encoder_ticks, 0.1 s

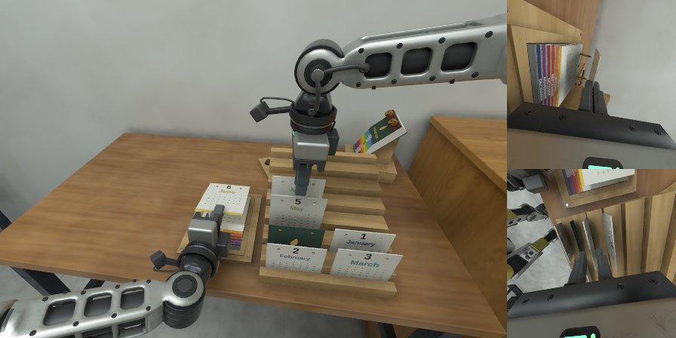R joints 124 53 -121 113 -73 80 -10, 403 -232 189, 0 0 -100, 89 -46 0, 18. L joints 61 16 -104 100 149 62 -168, 493 -87 79, 87 -47 -15, 13 -7 99, 1. Torso joints 487. Base. Head -21 37. Camera 121 -31 475, 75 -28 -60, -35 -94 0
3461,2647,669,3331,1223,2957,1939,18,2737,2232,869,3182,3745,2751,139,1,487,0,0,2048,1813,2466

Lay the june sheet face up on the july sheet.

3456,2648,666,3337,1214,2949,1947,18,2737,2233,869,3182,3744,2751,139,0,487,0,0,2048,1814,2466
